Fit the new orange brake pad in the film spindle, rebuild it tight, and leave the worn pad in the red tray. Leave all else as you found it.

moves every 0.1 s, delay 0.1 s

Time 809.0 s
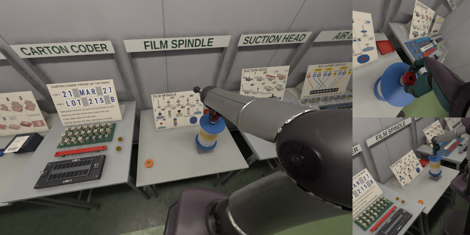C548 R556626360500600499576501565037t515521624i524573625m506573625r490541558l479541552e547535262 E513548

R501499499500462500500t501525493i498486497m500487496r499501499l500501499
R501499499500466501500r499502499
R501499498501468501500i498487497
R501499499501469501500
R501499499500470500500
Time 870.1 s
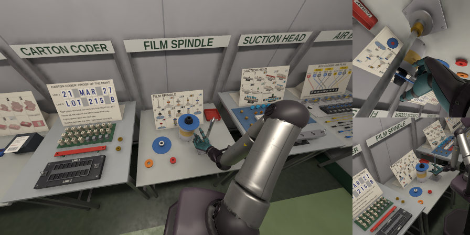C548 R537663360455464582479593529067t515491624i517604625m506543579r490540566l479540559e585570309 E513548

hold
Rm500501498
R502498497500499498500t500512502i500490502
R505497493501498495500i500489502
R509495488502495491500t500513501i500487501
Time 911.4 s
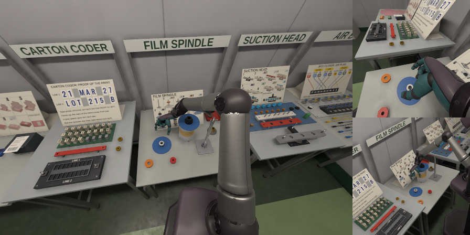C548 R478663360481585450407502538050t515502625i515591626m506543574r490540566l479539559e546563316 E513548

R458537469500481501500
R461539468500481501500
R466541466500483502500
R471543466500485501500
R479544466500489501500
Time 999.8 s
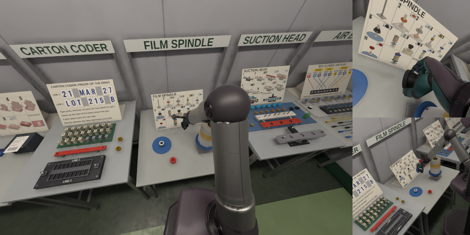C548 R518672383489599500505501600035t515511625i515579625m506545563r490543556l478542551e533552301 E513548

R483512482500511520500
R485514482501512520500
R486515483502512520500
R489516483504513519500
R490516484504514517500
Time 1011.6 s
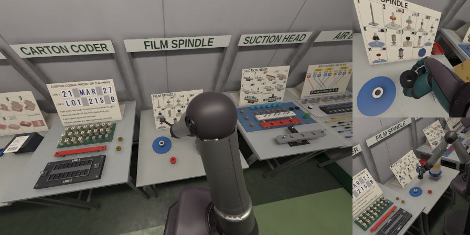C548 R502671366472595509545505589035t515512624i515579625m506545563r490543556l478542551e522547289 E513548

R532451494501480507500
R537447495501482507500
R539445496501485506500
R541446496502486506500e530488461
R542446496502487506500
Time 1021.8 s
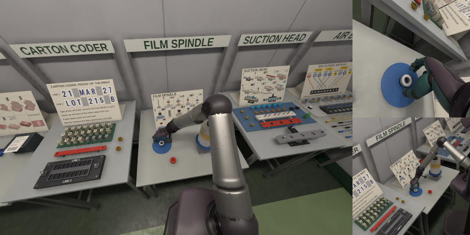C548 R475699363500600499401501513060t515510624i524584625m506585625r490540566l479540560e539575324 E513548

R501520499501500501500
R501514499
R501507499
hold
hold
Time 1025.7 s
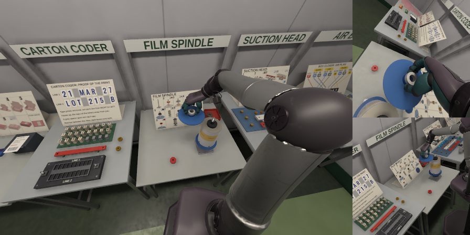C548 R526619362500600501401499512031t516522625i524568626m506569626r490543556l478542551e554539279 E513548

R560492494500498500500
R556500495500498500500
R548507495500498500500
R533512496
R518514497
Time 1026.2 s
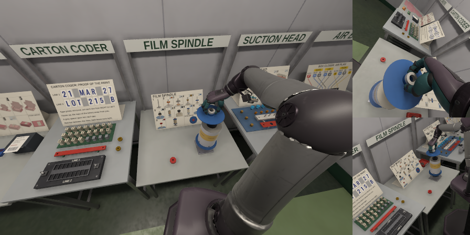C548 R552617360499600500400499510031t516522625i524568626m506569626r490543556l478542551e559540280 E513548

R507510498
R502505499
R501501499500500499500
R500499499
hold
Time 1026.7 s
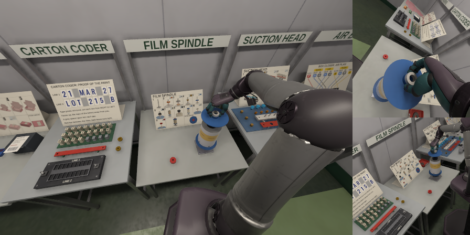C548 R556621360500600500400500509031t516522625i524568626m506569626r490543556l478542551e561541281 E513548

R500500499
R500506499
R499513499e499503507
R499518499
R500520499
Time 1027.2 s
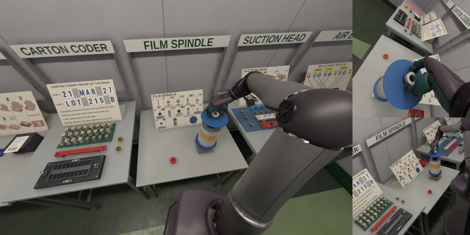C548 R556623360500600500400500509031t516522625i524568626m506569626r490543556l478542551e561541282 E513548

R500521499
R501521499
R500518499
R500514499
R500508499
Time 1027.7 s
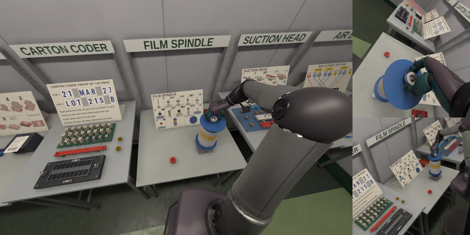C548 R556632360500600500400500509031t516522625i524568626m506569626r490543556l478542551e562543285 E513548

hold
hold
hold
Rt500514497i499493498m500493498
Rt501500500i500499500m500499500
R500498499t500498500i500502500m500502500
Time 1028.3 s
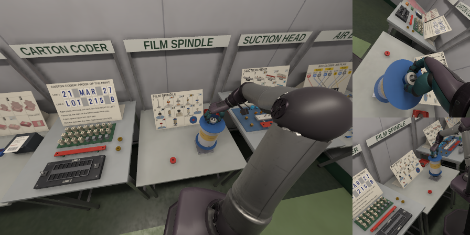C548 R556635360500600500400500509031t516522625i524568626m506569626r490543556l478542551e562543286 E513548

R500496499t500496500i500504500m500504500
R501489498t500492499i500512499m500510499r500499502l500499501
R500480498t499486499i499516499m500515499r500500504l500500503
R500470498500499500500t499491500i499512500m500511500r500499504l500499503
R497464497t499496500r500497504l501498506
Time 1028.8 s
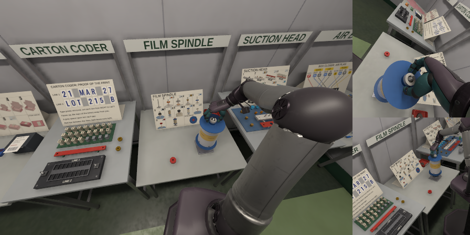C548 R556631360500600500400500509052t516512624i524579625m506579625r490543558l478541552e562542284 E513548

R490466491500496500500t500501500r500497504
R480475483500492500500i500499500r500498504l500500503
R468488475500487500500r500500502l500500502
R459501468500484500500r500500502
R454514465500483500500r500500502
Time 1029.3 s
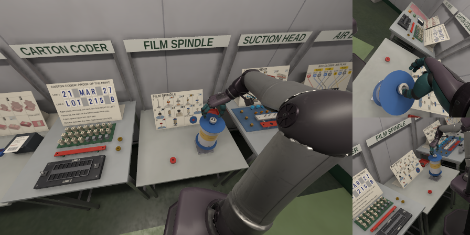C548 R550619355500600501400500500061t515509624i523585625m506585626r490540564l478540558e558539278 E513548

R455524465500483501500
R459534469501484501500l501500501
R464543473501485501500
R470549479501487501500
R474554483501488501500
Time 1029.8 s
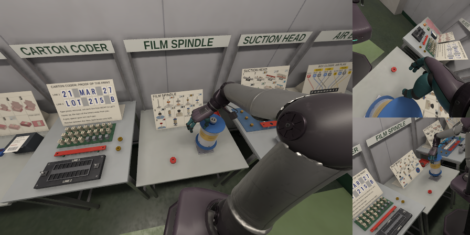C548 R530631342500600501403500475060t515509624i523584625m506585626r490540566l479539560e554538274 E513548

R475555487501487501500
R474556489501485500500e498515538
R471554491501483500500e495519543
R469553491500482500500e492523546
R467552490500481500500e489528547
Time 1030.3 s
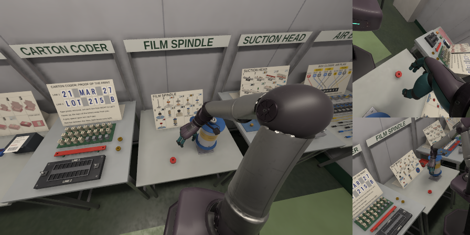C548 R518656336499600502411500454060t515509624i523584625m506585626r490540566l479540560e554543289 E513548

R467552490499480500500
R467552491499480499500
R470553492500481499500
R475553493500485499500
R481551494500489500500
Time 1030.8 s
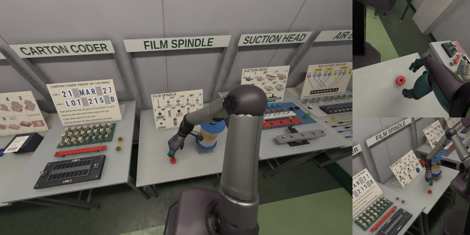C548 R503680332500600500429500429060t515509624i523584625m506585626r490540566l479540560e548558310 E513548

R489541496500493500500e485531525
R495529498e490522516
R499515499e495511508
hold
hold
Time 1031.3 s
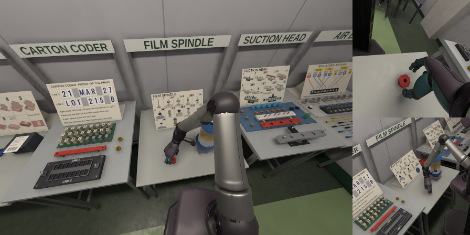C548 R498697331500600499438500422060t515509624i523584625m506585626r490540566l479540560e542570321 E513548

hold
R501509499t500502500m500499500
R501517499t500501500i500499500
R501522499
R501518500
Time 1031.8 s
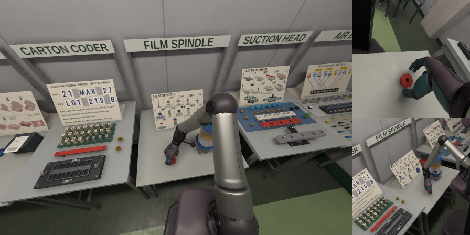C548 R498702331500600500437500422059t515510624i523584625m506584626r490540566l479540560e542573323 E513548

R501511499
R501505499
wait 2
R500499499
Rt500506500i500494500m500494500
Rt500512500i500488500m500488500
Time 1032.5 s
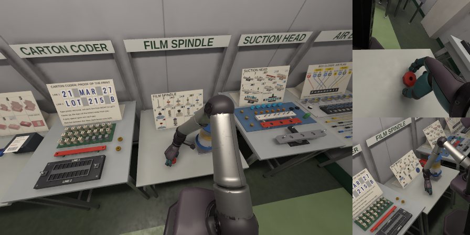C548 R498706331500600500437500422059t515510624i523584625m506584626r490540566l479540560e542577325 E513548

Rt500512500i500488500m500488500
Rt500510500i500493500m500494500
Rt500499500i500499500m500499500
Rt501512498i499493499m500494498r500501499l500500499
Rt502526493i499487496m499487495r500500497l500500497
Rt503535489i498482495m499483494
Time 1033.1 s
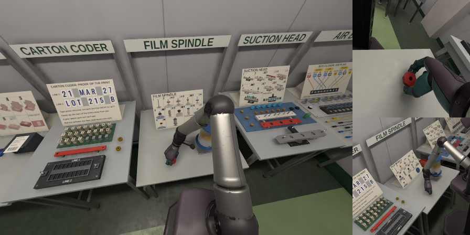C548 R498706331500600500437500422039t515519624i523573626m506573626r490540565l479540559e542577325 E513548

R501498499r500500497
R501489499t503535488i498481495m500482494r500500497l501500498
R501478499m500483494l501501498
R504463499t503534489r500500497l501501498e503472482
R508452499t503532490i498482496m500484495r500500497l500500498e506465474
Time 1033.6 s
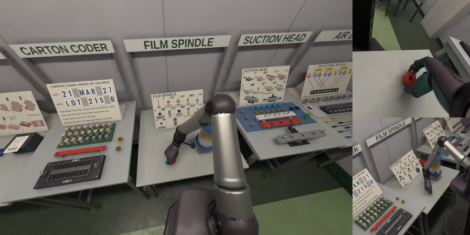C548 R498702331500600500437500422037t515520624i524573625m506572625r490540561l479540556e542574324 E513548

R513443499500499500500t502530491i498483496m500485495l500500498e509460468
R517439500t502529492i498484497m500486496r500501498l500500498e512460465
R519437502t502527493i498485497l500501498e512463463
R520438505t502526493m500487496r500501499e511467463
R519438508t502524494i499486497m500488496r499501499e509472465
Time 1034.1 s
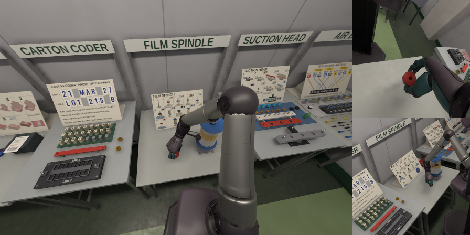C548 R503678331500600500438500422038t515520624i524573626m506572625r490541558l479541552e546557309 E513548

R518438512t501523494i499487497l500501499e507476468
R518439515r499501499
R518440518m499489497r500501499
R521442521500501500500
R526444523t502525493m499488496r500502499
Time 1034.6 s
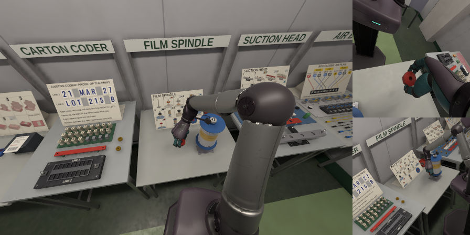C548 R511650337500600500438500421038t515519624i524572626m506572625r490542556l478542551e550546295 E513548

R533449524
R539454525t503526493i498486496m500487496
R546460525
R551466524
R555472523t502528492i498485496
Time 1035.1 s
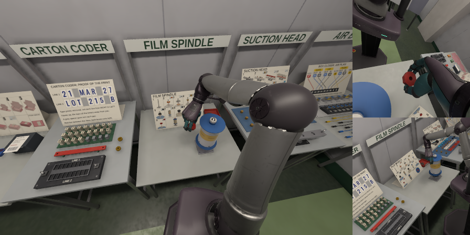C548 R526628348500600500437500422038t515520624i524572625m506572625r490543556l478542551e554544291 E513548

R557477521t502529492m500486496
R556484519i498484496m500486495
R552490517e513512516
R539500512
R523507507
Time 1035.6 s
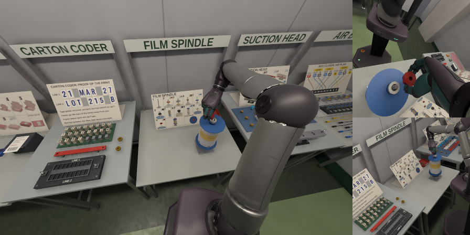C548 R550618358499600500437500422037t515519624i523572625m506572625r490543556l478542551e561548296 E513548

R510508502
hold
hold
hold
R500503499
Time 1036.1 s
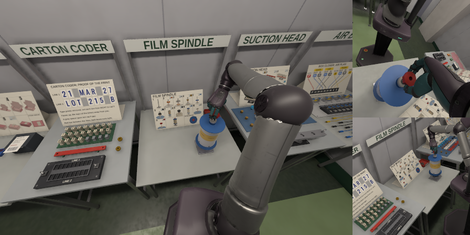C548 R556620360500600500437500422037t515519624i523572625m506572625r490543556l478542551e563550298 E513548

R500507499
R500509499
R500509499t502528492i499485497m500487496
R501508499
R501507498
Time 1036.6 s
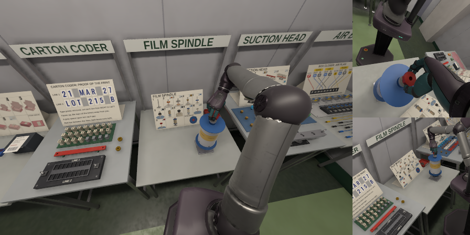C548 R556624360500600500437500422037t515519624i524572625m506572625r490543556l478542551e563551299 E513548

R501505498
Rt502527493m499488496
hold
Rt502526493i498487496
hold
R500501499500504500500
R500501499500522500500
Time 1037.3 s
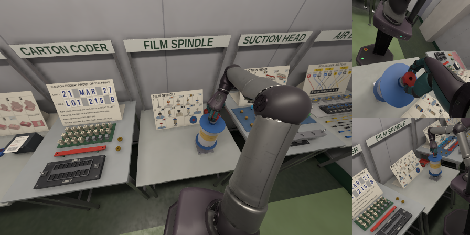C548 R556625360500600500437500422038t515519624i524572625m506572625r490543556l478542551e563551299 E513548

R500501499500544500500t503529492i498485497m500487496
R500501499500558500500
R501501499500564501500t504530492
R501501499500565501500
R500501498501566501500t504529492
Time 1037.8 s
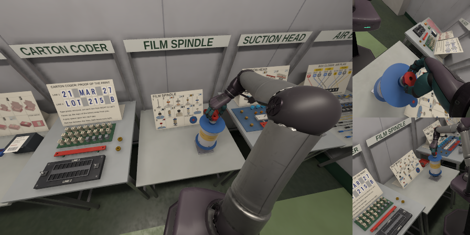C548 R556625360500600500400500493037t515519624i524572625m506572625r490543556l478542551e562543286 E513548

R500501498501566500500
R500501498500565500500t503528492m500488496
R500501498500565500500
R500501498501563500500
R500500498501555500500
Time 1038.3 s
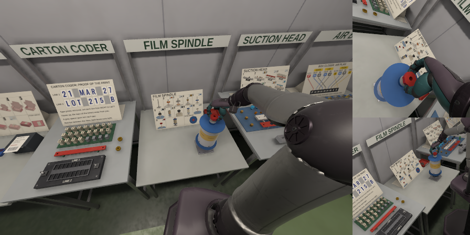C548 R556625360500600499433501574037t514519624i524572625m506572625r490543556l478542551e554536269 E513548

R500501498501546500500t504527493i498486497
R500501498500540500500
R500501498500536500500
R500501498500533500500
R500501498501531500500
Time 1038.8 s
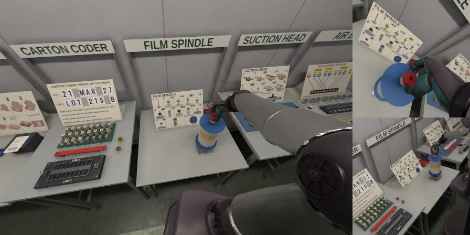C548 R556625360500600499495501600038t514520624i524572626m506572625r490543556l478542551e548534256 E513548

R500501498500531500500
R500501498500531500500
R500501498500533499500t505526493
R500501498500536499500
R500500499500538499500
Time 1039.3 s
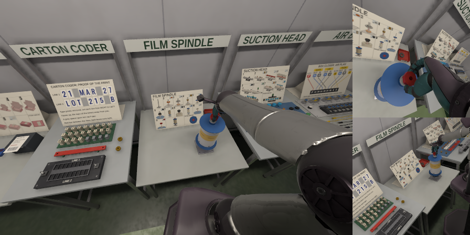C548 R556625360500600500542500591038t515520624i524573626m506573625r490543556l478542551e547534254 E513548

R500500499500545500500
R500500499500554500500
R500500499500561499500
R499500499500565499500
R500500499500566499500e479516556
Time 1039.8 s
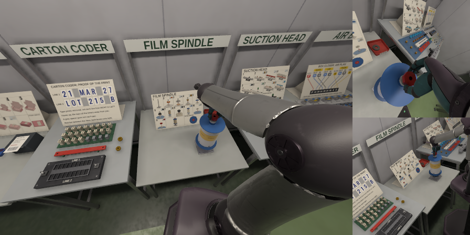C548 R557625360500600500594500535038t516520624i524573626m506572625r490543556l478542551e544535266 E513548

R500500499499565500500
R500500499499565500500
R500500499499565500500
R500500499499565500500
R500500499500564500500
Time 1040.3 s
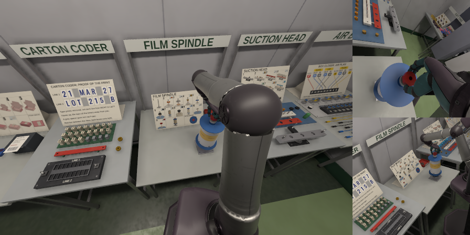C548 R557625360500600500579500439038t516520624i524573626m506572625r490543556l478542551e537544289 E513548

R500500499500549500500
R501500499500527501500
R501500499500510501500
hold
Rt502527492i498484496
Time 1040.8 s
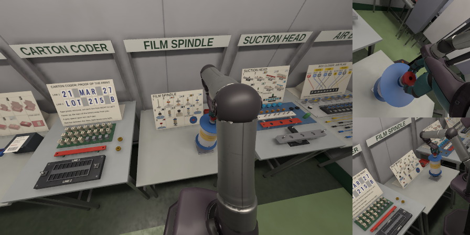C548 R556626360500600500537500407038t516520624i524573626m506572625r490543556l478542551e537550300 E513548

Rt502525494i498486497m500489497
Rt501511498i499494499m500495499
R501500499500499500500t500499500i500501500m500501500
R501500499500498500500t500497500i500503500m500502500
R500500499500497500500t500496500i500504500m500504500
R500500499500483500500t500493500i500508500m500508500r500499502l500499501
R501499498500463500500t499495500i500506500r500498506l501498505
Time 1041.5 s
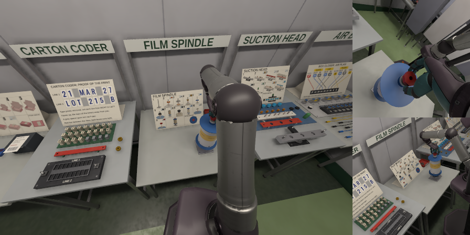C548 R556626360500600500540500408045t516516624i524577626m506576626r490543556l478542551e537550300 E513548

R501499498500446500500i500503500m500504500r500498504l500499504
R500498498500438500500t499500500r500497504l501498506
R500499499500435500500r500498504
R500499499500434500500
R500499499501434500500l500500502
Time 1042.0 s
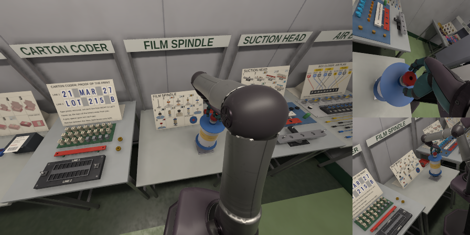C548 R557626360499600499595500470054t515512624i524581626m506581626r490539563l479539558e537542286 E513548

R500498498501434500500r500500502
R501499498501434500500
R500499498501434499500r500501501
R500499498501441499500r500501501
R500498498501451500500
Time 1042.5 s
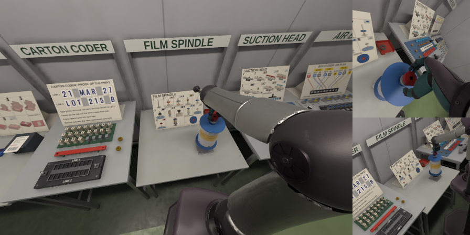C548 R556626360500600499576501565054t515512624i524581626m506581626r490540565l478539559e544535263 E513548

R501499499501460501500
R501499499501464501500
R502499499501466500500
R502498499501468500500
R502499500501470500500
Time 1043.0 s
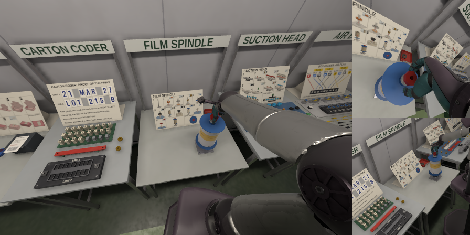C548 R556626360500600499524501597054t515512624i524581626m506581626r490540566l479539560e547534254 E513548

R501499500501470500500
R501499500501468500500
R501499499501465500500
R500499500501462501500
R500499500501458501500
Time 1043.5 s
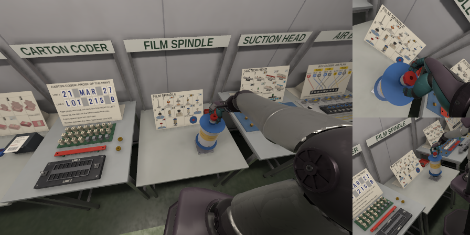C548 R557626360501600499475501597054t515512624i524581626m506581626r490540566l479539560e548534257 E513548

R500499500500450501500
R500499499500441500500
R501500499500436501500
R501500499500434501500
R501500498500434501500
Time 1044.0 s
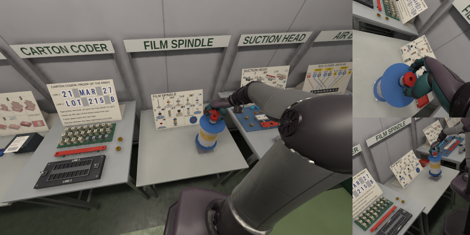C548 R556626360500600501407500536054t515512624i524581626m506581626r490540566l479539560e557539277 E513548

R501500498499434500500
R501500498499434500500
R501500499499434499500
R501500499499434499500
R501500499499441499500
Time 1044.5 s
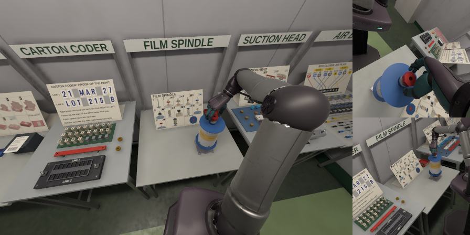C548 R556626360499600501415500447054t515512624i524581626m506581626r490540566l479539560e563547293 E513548

R500500499499461499500
hold
R501499498
hold
hold
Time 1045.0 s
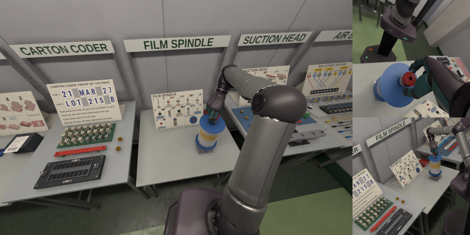C548 R556626360500600500446500416054t515512624i524581626m506581626r490540566l479539560e562552301 E513548

hold
Rt500503500i500498500m500497500
R500500499500501500500t500512500i500488500m500487500
Rt500512500
R500500499500505500500t500504500i500498499m500498499
R501500498500523500500t501514497i499495498m500496497r500500498l500500498
R501500498500543500500t502527492i498489497m499490495r500500497l501500497
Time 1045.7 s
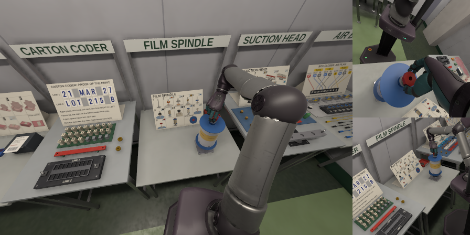C548 R556626360500600500442500418041t515518625i524574626m507574626r490540566l479539559e562552300 E513548

R501499498500558500500t504535489i498484496m499486495
R500499498500564501500t505533490r500500497l501501497
R500499498501566501500t506535489i498482496m500484495r500500497
R500499498501566501500t507535488l500500498
R500499498500566500500r500500497l500500498
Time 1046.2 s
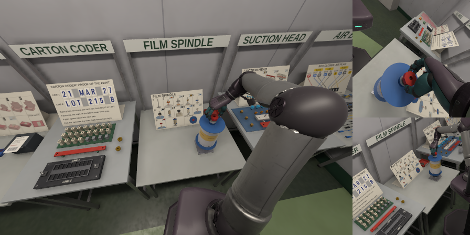C548 R556626360500600500400500494037t513521624i523573625m506572624r490540561l479540555e563544288 E513548

R500499498500567500500t507534489i499484496m500485496l500500498
R499499498501567500500t506532490m499486496r500501497l500501498
R499499497501565500500t506531490i498485496m499487496l500501498
R499499497501557500500t506529491i498486497m499488496r500501498
R499499498501548500500t506528492i498487497r500501499l500501499
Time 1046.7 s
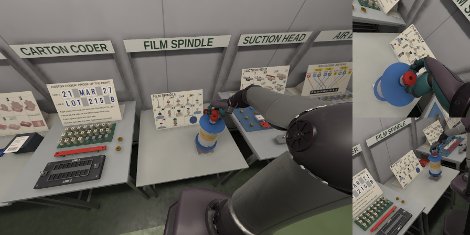C548 R556626360500600499443501582037t513521624i523573625m505572625r490541558l478541552e553536266 E513548

R499499498501542500500t506527492l500501499
R499499498501537500500t506526493m500489497r499501499
R499499498500534500500r499501499
R499499498500531500500
R498499499500530500500
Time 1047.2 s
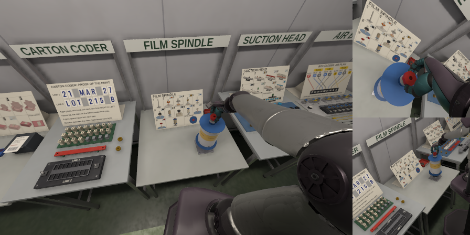C548 R557626360500600499500501600037t514521624i523574625m505572625r490542556l478542551e547534255 E513548

R498499499500530499500
R498499499500532499500
R499499499501534499500t505527492i499485497m501488496r500501500
R499499499501535499500
R499499500501540499500
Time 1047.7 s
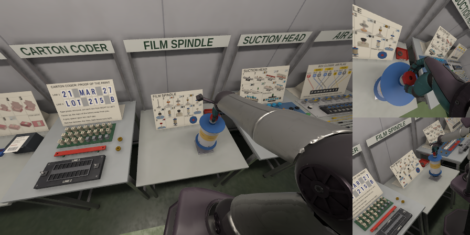C548 R557626360500600500548500588037t515521624i523574625m506573625r490543556l478542551e547534255 E513548

R499499500500550500500
R499499500500559500500
R499499500500564499500e482511551
R499499501500566499500
R500499501500567499500
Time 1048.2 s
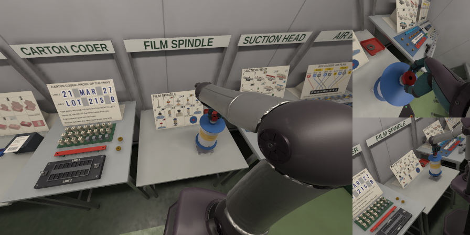C548 R557626360500600500597500524037t515521624i524574625m507572625r490543556l478542551e543536269 E513548

R500499500500567500500
R501499500499566500500
R501499500499566500500
R501499500499566500500
R501499499500556500500
